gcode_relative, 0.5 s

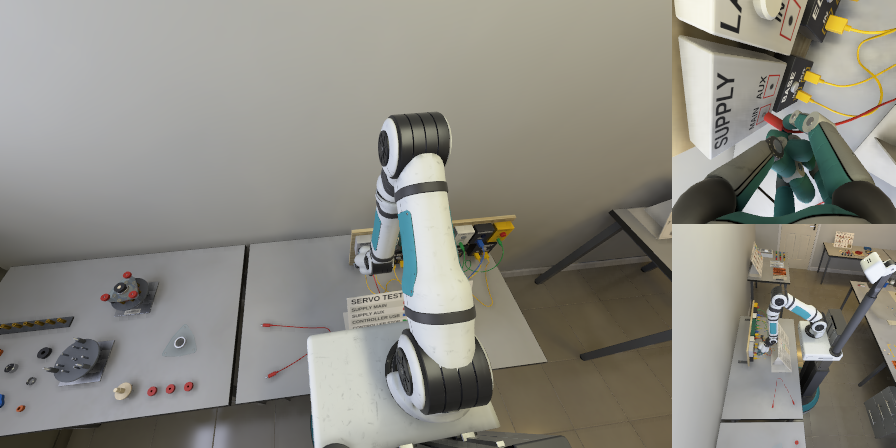R 490 -6 976, 50 -1 -86, -69 60 -41, 19, tips 0 32 87, 10 -2 146, -8 -8 125, -4 8 146, 18 4 102. Base. Camera 14 176 1875, 59 -9 -80, -14 -99 0

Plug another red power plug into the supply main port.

G91 G1 X2.0 Y0.1 Z0.7 A0.0 B0.0 C0.0 S21.2
